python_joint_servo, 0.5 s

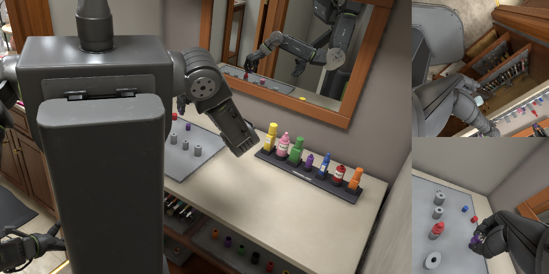R joints 11 35 -12 105 24 -72 22, 523 -294 947, 0 1 -100, 100 -4 0, 12, tips 13 26 104, 21 51 106, 4 51 105, -8 35 48, -18 34 43. L joints -54 7 2 97 107 -49 55, 147 115 815, 64 -73 22, -5 25 97, 81, tips 13 10 103, 18 -89 104, 3 -90 105, -11 -90 102, -24 -88 86. Torso joints 847. Base. Camera -620 -2 1621, 78 -28 -56, -28 -96 8
right.servo_j([0.198, 0.602, -0.207, 1.836, 0.425, -1.253, 0.380])
right.gripper.move(0.012)
right.move_thumb(0.013, 0.026, 0.104)
right.move_index(0.021, 0.051, 0.106)
right.move_middle(0.004, 0.051, 0.105)
right.move_ring(-0.008, 0.035, 0.048)
right.move_little(-0.018, 0.034, 0.043)
left.servo_j([-0.941, 0.124, 0.038, 1.687, 1.862, -0.864, 0.964])
left.gripper.move(0.081)
left.move_thumb(0.013, 0.010, 0.103)
left.move_index(0.018, -0.089, 0.104)
left.move_middle(0.003, -0.090, 0.105)
left.move_ring(-0.011, -0.090, 0.102)
left.move_little(-0.024, -0.088, 0.086)
torso.move(0.847)
base.move(0.000, 0.000, 0.000)

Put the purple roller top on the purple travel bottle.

right.servo_j([-0.220, 0.787, 0.210, 2.028, 0.561, -1.226, 0.459])
right.gripper.move(0.000)
right.move_thumb(0.014, 0.043, 0.099)
right.move_index(0.018, 0.041, 0.102)
right.move_middle(0.005, 0.044, 0.102)
right.move_ring(-0.008, 0.035, 0.047)
right.move_little(-0.018, 0.035, 0.043)
base.move(0.000, 0.000, 0.001)
